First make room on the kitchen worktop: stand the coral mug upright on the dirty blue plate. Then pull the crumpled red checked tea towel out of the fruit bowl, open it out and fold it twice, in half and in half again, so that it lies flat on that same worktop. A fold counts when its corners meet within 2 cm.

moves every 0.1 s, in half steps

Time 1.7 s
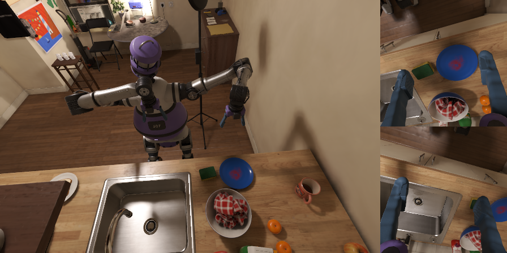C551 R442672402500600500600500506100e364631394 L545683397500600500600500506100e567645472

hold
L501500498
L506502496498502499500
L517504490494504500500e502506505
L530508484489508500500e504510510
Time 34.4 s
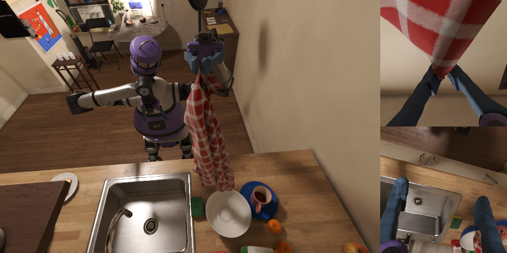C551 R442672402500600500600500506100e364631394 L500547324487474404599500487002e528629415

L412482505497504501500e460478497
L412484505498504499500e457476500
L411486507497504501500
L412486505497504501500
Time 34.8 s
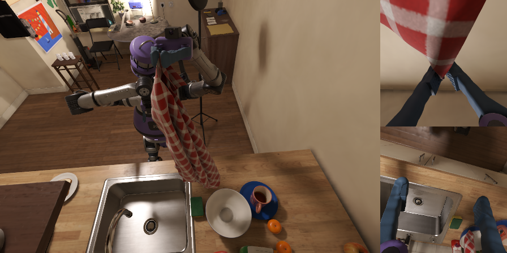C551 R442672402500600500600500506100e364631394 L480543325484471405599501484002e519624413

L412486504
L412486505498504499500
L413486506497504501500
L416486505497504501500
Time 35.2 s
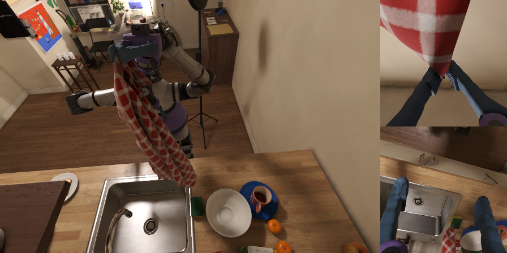C551 R442672402500600500600500506100e364631394 L461540326482470406598501481002e505620413

L429490504
L449494503498502499500e460488508
L473496502e482492508
hold
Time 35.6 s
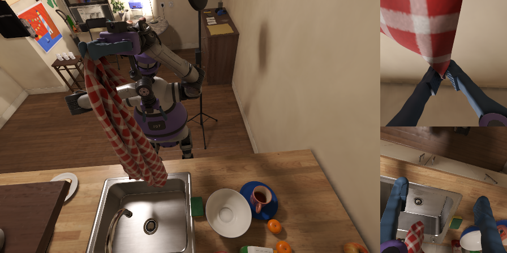C551 R442672402500600500600500506100e364631394 L449539327481469407598500480002e496618414

hold
hold
hold
hold
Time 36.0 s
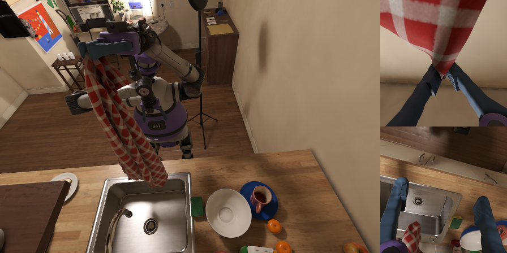C551 R442672402500600500600500506100e364631394 L449539327480469407598500479002e496618414

hold
hold
hold
hold
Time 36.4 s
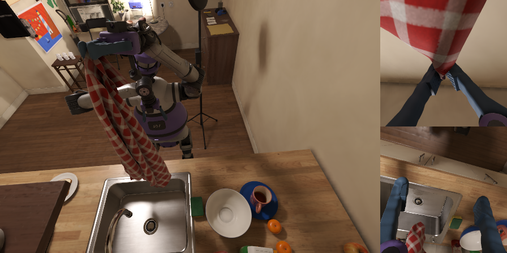C551 R442672402500600500600500506100e364631394 L449539327480469407598500479002e496618414

hold
hold
hold
hold
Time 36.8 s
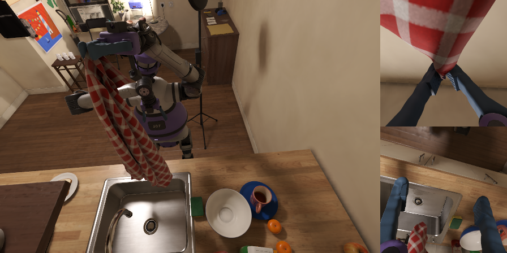C551 R442672402500600500600500506100e364631394 L449539327480469407598500479002e496618414

hold
hold
hold
hold
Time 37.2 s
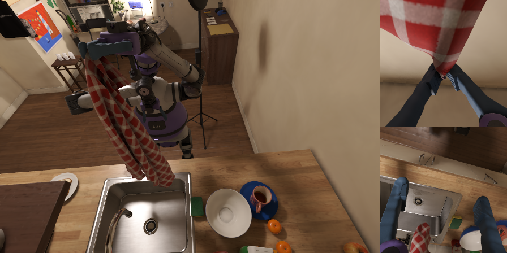C551 R442672402500600500600500506100e364631394 L449539327480469407598500479002e496618414

hold
hold
hold
hold
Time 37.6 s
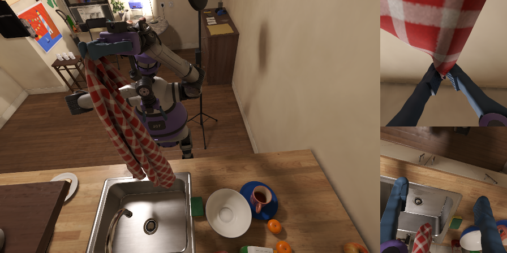C551 R442672402500600500600500506100e364631394 L449539327480469407598500479002e496618414

hold
hold
hold
hold
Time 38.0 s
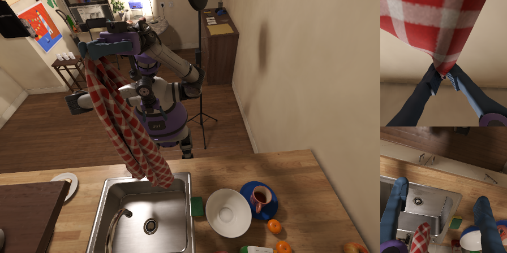C551 R442672402500600500600500506100e364631394 L449539327480469407598500479002e496618414

hold
hold
hold
hold
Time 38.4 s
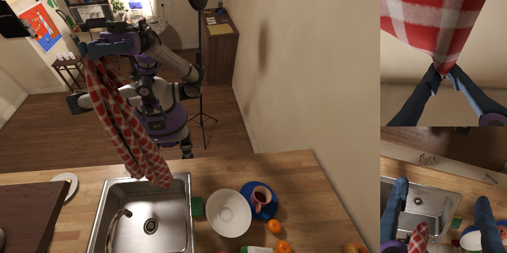C551 R442672402500600500600500506100e364631394 L449539327480469407598500479002e496618414

hold
hold
hold
hold
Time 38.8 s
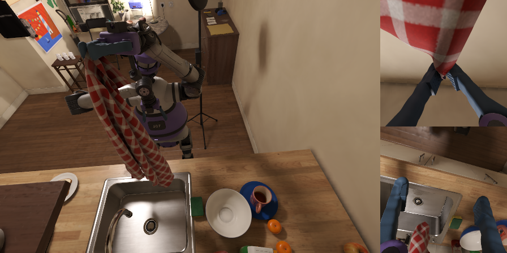C551 R442672402500600500600500506100e364631394 L449539327480469407598500479002e496618414

hold
hold
hold
hold
hold
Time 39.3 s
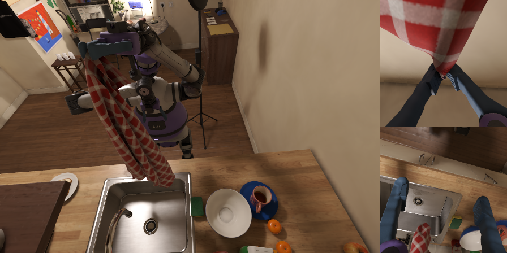C551 R442672402500600500600500506100e364631394 L449539327480469407598500479002e496618414

R494502493499522497460
R486506488499546493460
R479508483497562490460
R478508478498570488500
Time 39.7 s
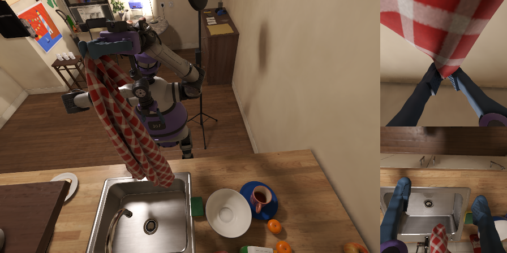C551 R440673399504600498597496476083e358629395 L449539327480469407598500479002e496618414

R478508478498572488472e458482520
R478508478498574488500e458480524
R476508480498574488500e461482523
R477510478501572487500e461486521
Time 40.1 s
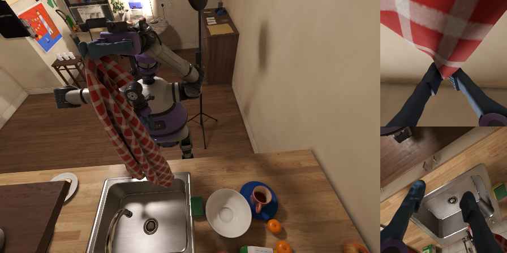C551 R435675395510599492569487429055e349626400 L449539327480469407598500479002e496618414

R476512475504572484500e458490518
R476514473506572481500e455496516
R474516472507572477500e450502517
R475516471510570474500e446508517
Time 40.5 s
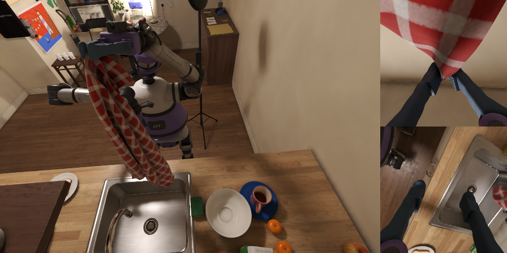C551 R430678389519597488519485403055e339625404 L449539327480469407598500479002e496618414

R474518468511568472500e444510516
R475518466512566470500e443512518
R475518466515566469500
R475520466516566470500
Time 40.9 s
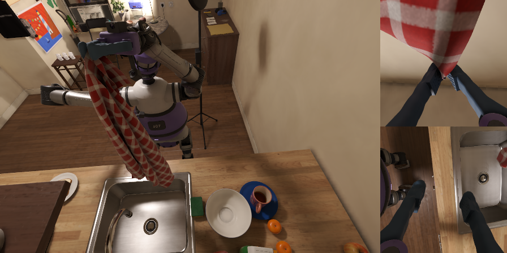C551 R424682381534593484466496406055e327627407 L449539327480469407598500479002e496618414

R475522466521564470500
R477522465528562468500
R478524463535558467500e459532505
R480524464539552466500e461538501
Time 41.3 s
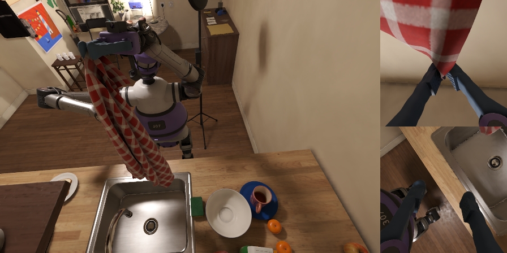C551 R419687374548586484430527434055e317633409 L449539327480469407598500479002e496618414

R484524465546546465500e462550493
R486526464549540464500
R487526462550538462500
R487524462552538463500
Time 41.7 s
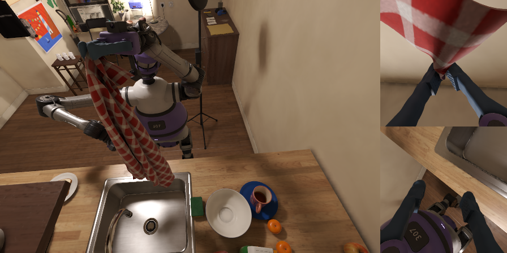C551 R416693366567574495427564476055e309646407 L449539327480469407598500479002e496618414

R489524463554536463500
R492524462555534464500
R498524462560528468500
R503524460564520470500
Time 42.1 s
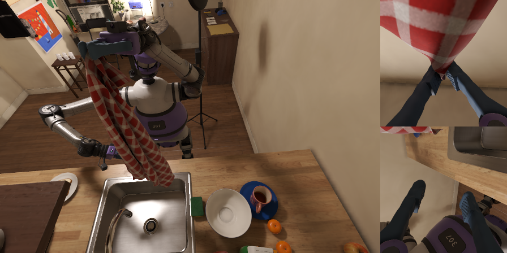C551 R414698358584554504447581525055e305660405 L449539327480469407598500479002e496618414

R510524459566512470500
R515524458569506474500
R520522461570500476500e550552451
R526520461570494476500
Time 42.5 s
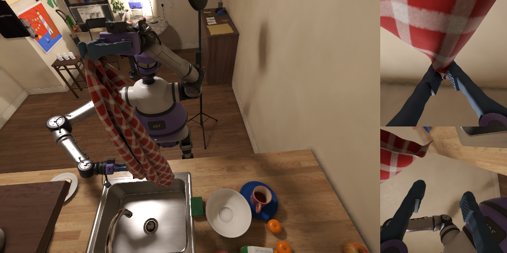C551 R417703348593529522464565567055e312673395 L449539327480469407598500479002e496618414

R526520461570492476500
R527522459570490476500
R525520458570490476500
R525518458567492477500
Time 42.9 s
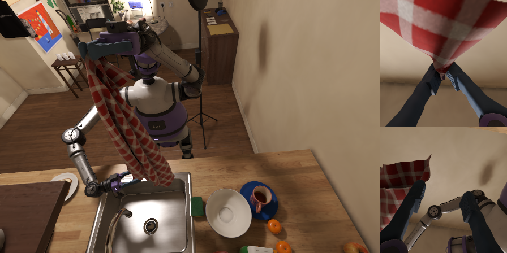C551 R422708340593497536466527590055e330688385 L449539327481469407598500479002e496618414

R520516465557494482500
R518512473545494486500
R509506484525498491500
R504502495508500497500
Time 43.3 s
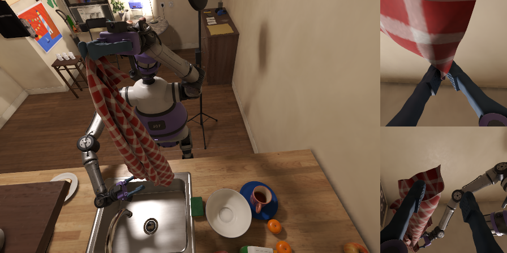C551 R426710334590474535463500593055e343699383 L450539327481469407598500479002e496618414

hold
hold
hold
hold
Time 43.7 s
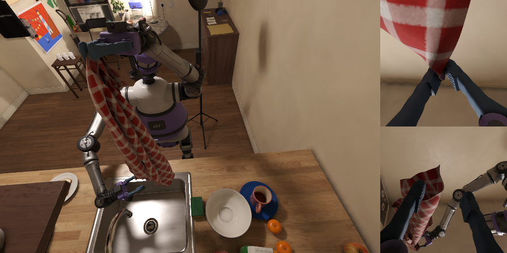C551 R426710334590474535463500593055e343699383 L449539327480469407598500479002e496618414

hold
hold
hold
hold
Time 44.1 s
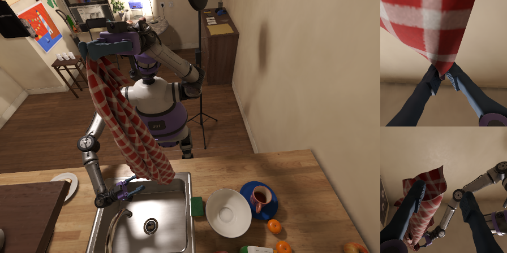C551 R426710334590474535464500593055e343699383 L449539327480469407598500479002e496618414

hold
hold
hold
hold
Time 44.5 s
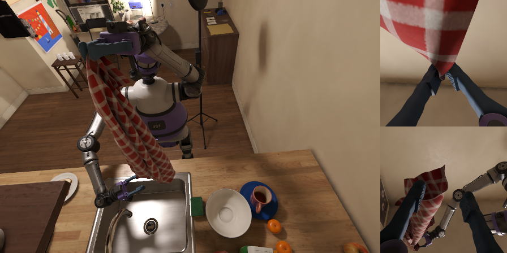C551 R426710334590474535464500593055e343699383 L449539327480469407598500479002e496618414

hold
hold
hold
hold
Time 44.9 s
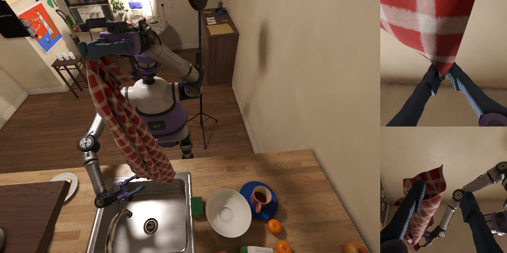C551 R426710334590474535464500593055e343699383 L449539327480469407598500479002e496618414

hold
hold
hold
hold
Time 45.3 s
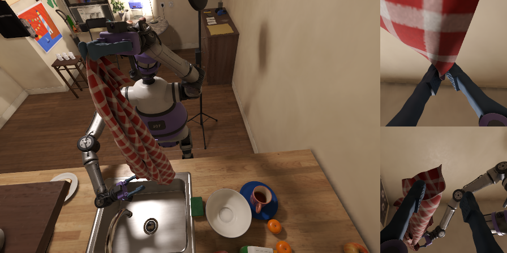C551 R426710334590474535464500593055e343699383 L449539327480469407598500479002e496618414

hold
hold
hold
hold
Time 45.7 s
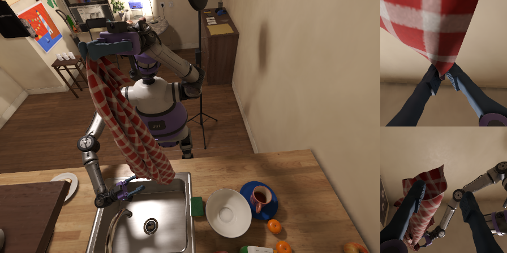C551 R426710334590474535464500593055e343699383 L449539327480469407598500479002e496618414

hold
R519498507
R538496513501498498500
R550494516501496496500
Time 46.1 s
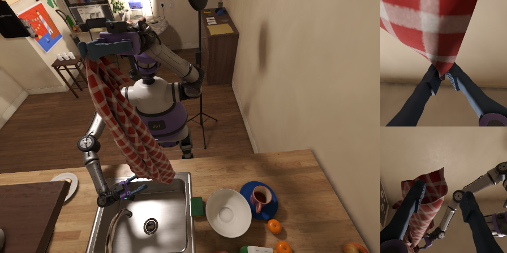C551 R430710335590473536463500593055e344699382 L449539327480469407598500479002e496618414

R550496516501496496500
R545496516e522500494
R538496513501498498500e519496495
R525496508501498498500
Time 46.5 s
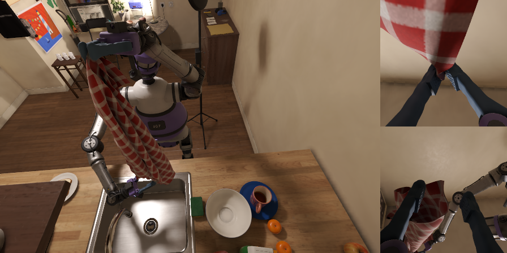C551 R440709338588471538461500592055e350699381 L449539327480469407598500479002e496618414

hold
hold
hold
hold
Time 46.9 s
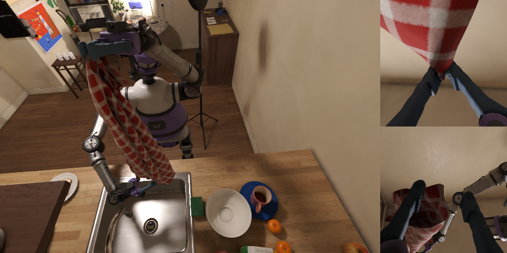C551 R441709339588471538460500592055e351700381 L449539327480469407598500479002e496618414

hold
hold
hold
hold
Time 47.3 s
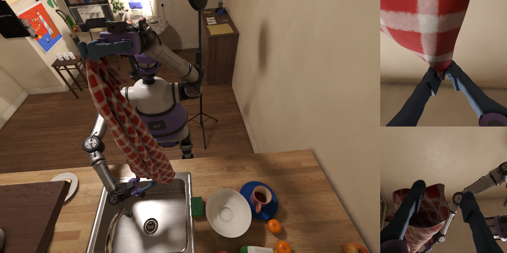C551 R441709339588471538460500592055e351700381 L449539327480469407598500479002e496618414

hold
hold
hold
hold
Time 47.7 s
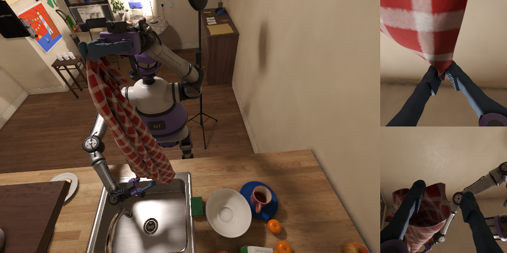C551 R441709339588471538460500592055e351700381 L449539327480469407598500479002e495618414

hold
hold
hold
hold
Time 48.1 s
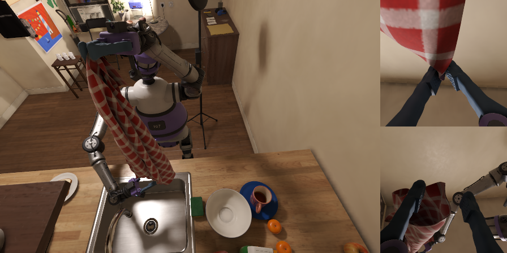C551 R441709339588471538460500592055e351700381 L449539327480469407598500479002e495618414

hold
hold
hold
hold
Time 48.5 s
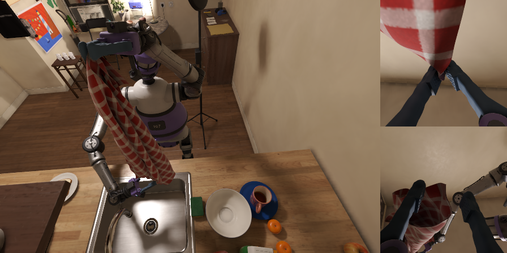C551 R441709339588471538460500592055e351700381 L449539327480469407598500479002e495618414

hold
hold
hold
hold
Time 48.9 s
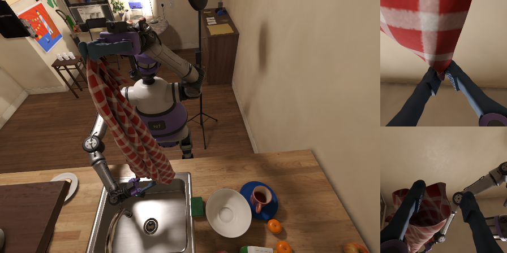C551 R441709339588471538460500592055e351700381 L449539327480469407598500479002e495618414

hold
hold
hold
hold
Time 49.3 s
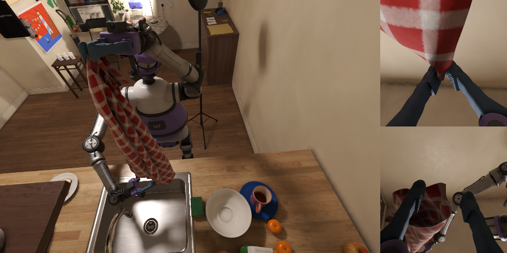C551 R441709339588471538460500592055e351700381 L449539327480469407598500479002e495618414

hold
hold
hold
hold
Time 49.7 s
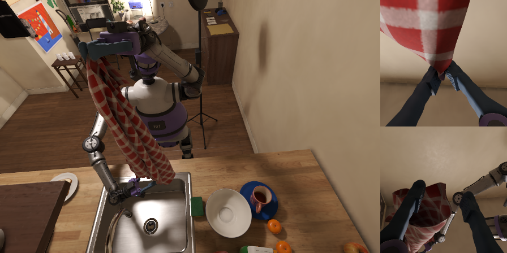C551 R441709339588471538460500592055e351700381 L449539327480469407598500479002e495618414

hold
hold
hold
R500500500500500500460
